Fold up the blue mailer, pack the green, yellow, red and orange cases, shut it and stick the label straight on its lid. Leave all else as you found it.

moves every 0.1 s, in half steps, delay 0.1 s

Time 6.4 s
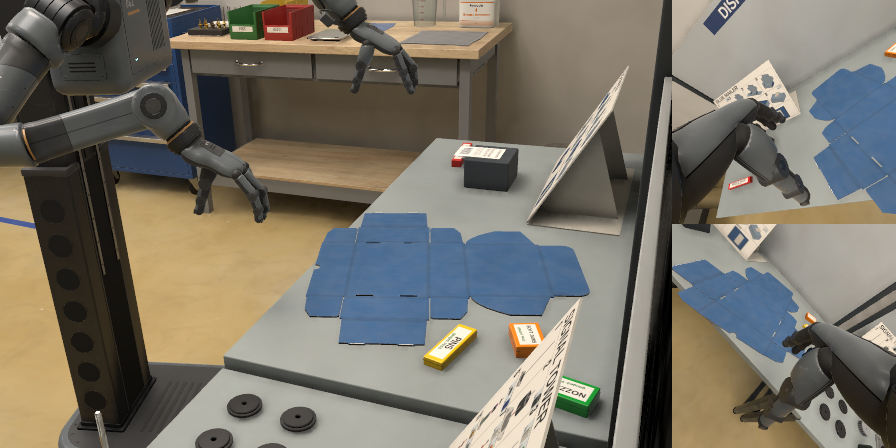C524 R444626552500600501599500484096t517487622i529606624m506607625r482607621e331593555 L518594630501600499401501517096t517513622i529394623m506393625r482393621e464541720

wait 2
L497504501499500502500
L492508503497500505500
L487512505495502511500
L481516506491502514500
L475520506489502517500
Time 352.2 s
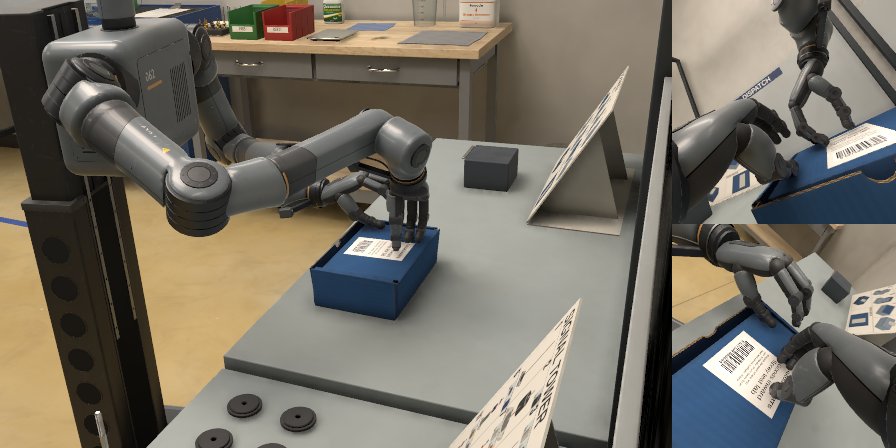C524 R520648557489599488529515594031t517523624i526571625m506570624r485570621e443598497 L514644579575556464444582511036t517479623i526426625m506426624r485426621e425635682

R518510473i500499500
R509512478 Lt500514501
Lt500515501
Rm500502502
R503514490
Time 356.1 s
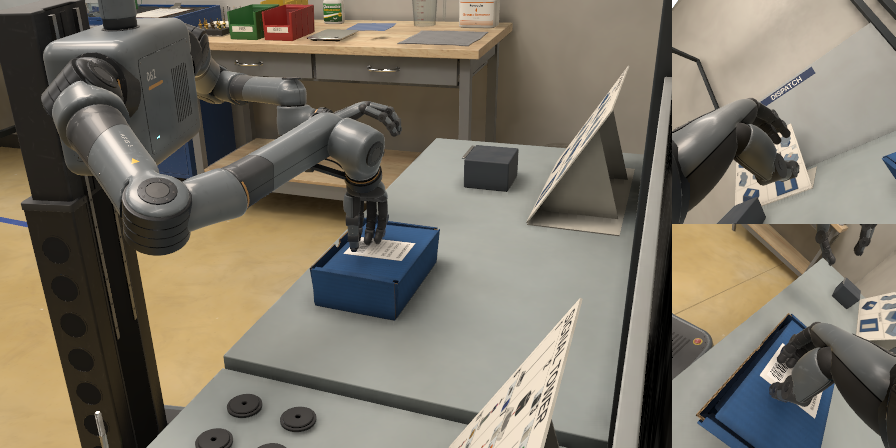C524 R500646556489599488530515594034t517523624i526571625m506576627r485571621e429600485 L518620622575556464444582512038t517480623i526426625m506426624r485426621e414606713

R523512489m500495498
R512518494
R501516498m500497500
R499514497
Rm500500501
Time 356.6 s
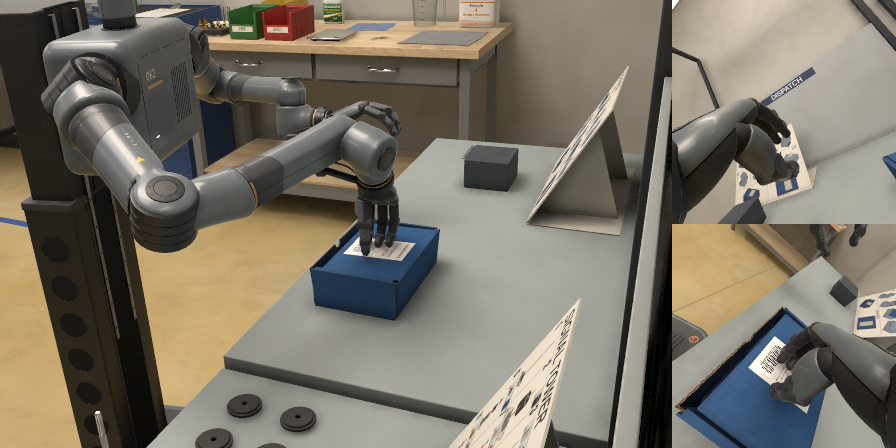C524 R505648555489599488529514594030t517523624i526570625m506569624r485571621e431600487 L517620622575556464444582511038t517480623i526426625m506426624r485426621e414605713

Rm500501501
Rm500502501
hold
Rm500503502
R499502493t500495500i501507500m500509502r500505500
R499482493t500489500i501514500m500516502r499511500
R497458492t500485500i502517500m500520501r499514500
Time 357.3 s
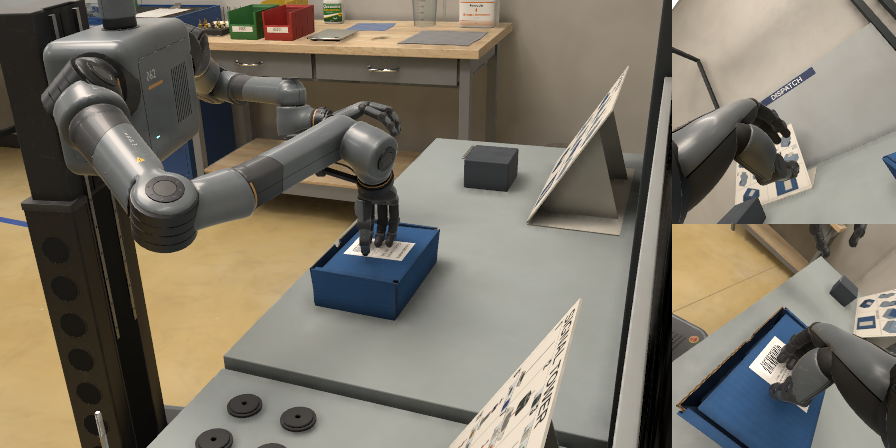C524 R504647554489599488530515594036t517521624i526574625m506573625r485573621e431600487 L518620622575556464444582511038t517480623i526426625m506426624r485426621e414606713

R492432489t500483500i502516500m500519499r499516500
R486424478t500487500i501511500m500511499r499513500
R481430462m500504500
R476440448
R473448440m500499500
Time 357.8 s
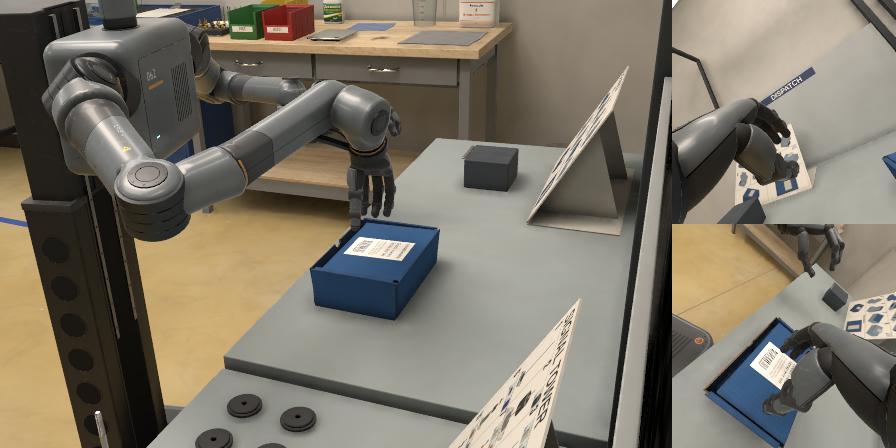C524 R501630547489599488530515594076t517501624i528593625m506594625r483593621e429593482 L518620622575556464444582512038t517480623i526426625m506426624r485426621e414606713

R472452438
R471454437
R471456441e459466474
R475460446e462466477
R480468455
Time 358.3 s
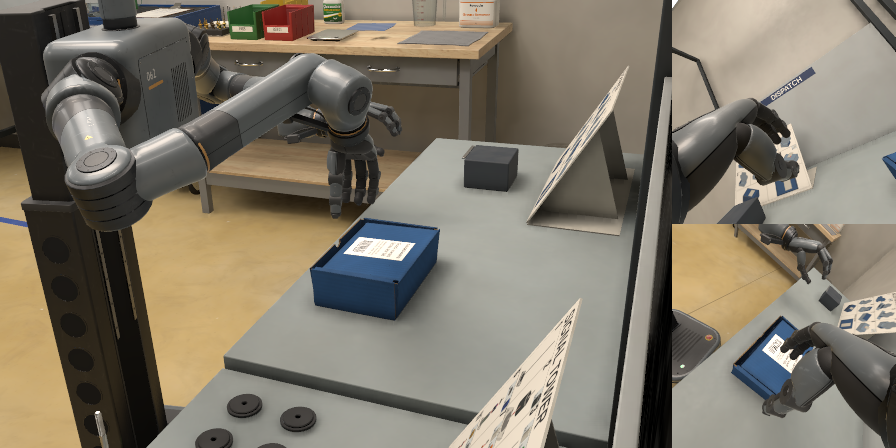C524 R493617531489599488530515594076t517501624i528593625m506593625r483593621e418585474 L518620622575556464444582512038t517480623i526426625m506426624r485426621e414606713

R485474466
R491484478
R495494491
hold
hold
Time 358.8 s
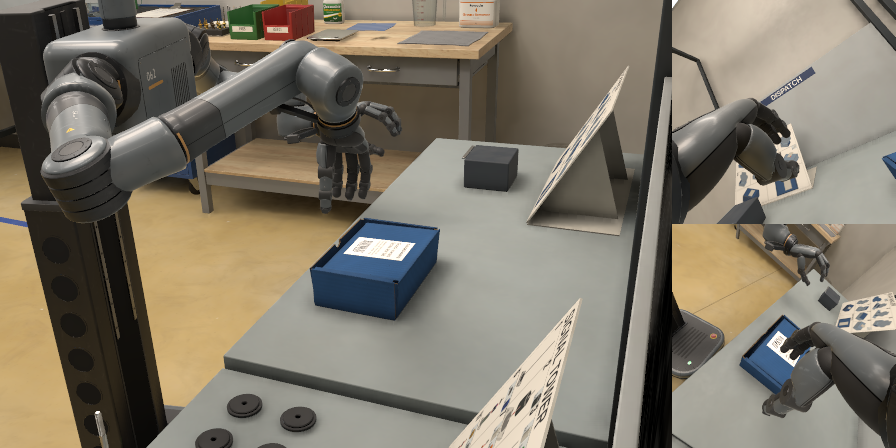C524 R490612524489599488530515594076t517501624i528593625m506593625r483593621e413580471 L518620622575556464444582512038t517480623i526426625m506426624r485426621e413606713

hold
hold
hold
hold
hold
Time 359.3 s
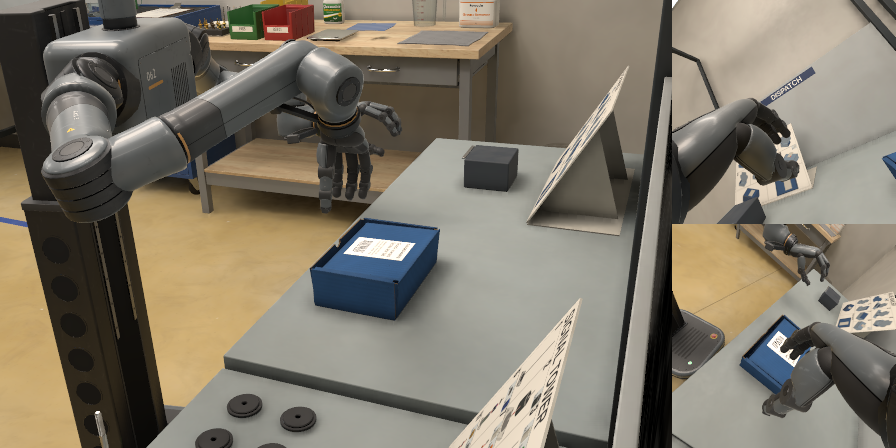C524 R490612524488599488530515594076t517501624i528593625m506593625r483593621e413580471 L518620622575556464444582512038t517480623i526426625m506426624r485426621e413606713

hold
hold
hold
hold
hold
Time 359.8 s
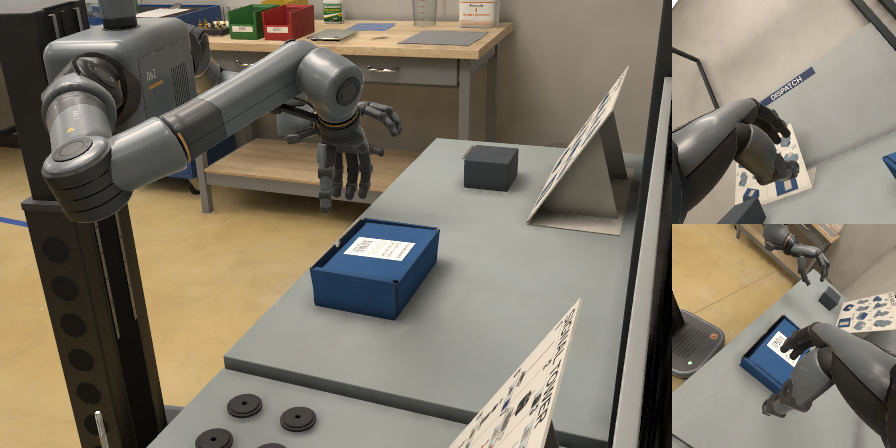C524 R490612524488599488530515594076t517501624i528593625m506593625r483593621e413580471 L518620622575556464444582512038t517480623i526426625m506426624r485426621e413606713

done
